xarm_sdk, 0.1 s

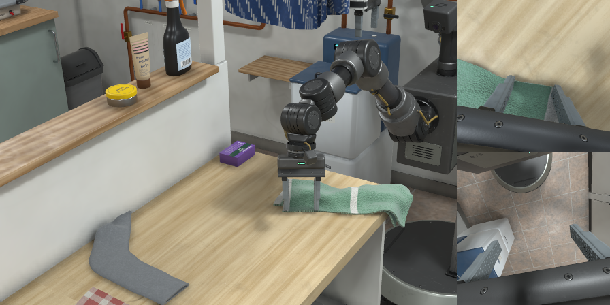R 312 50 207, 0 0 -100, 0 100 0, 110. L 100 867 17, -14 24 -96, 86 51 0, 60. Camera -604 2133 879, 52 -73 -44, -82 -57 -4
right.set_servo_cartesian([312.4, 49.9, 207.0, 179.9, 0.0, -180.0])
right.set_gripper_position(850)
left.set_servo_cartesian([99.7, 867.3, 17.3, 180.0, -16.0, 120.6])
left.set_gripper_position(464)

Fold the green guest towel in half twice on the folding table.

right.set_servo_cartesian([312.5, 51.0, 206.8, 180.0, 0.0, -179.9])
left.set_servo_cartesian([99.7, 867.9, 12.1, 180.1, -15.7, 120.6])
left.set_gripper_position(387)
